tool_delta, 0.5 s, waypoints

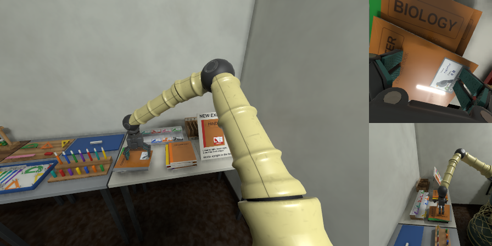R -278 552 609, 0 100 0, 98 0 19, 112. Base. Head -29 28. Camera 607, 0 47 88, 100 0 0

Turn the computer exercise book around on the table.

R500479505500500424500 B500500500
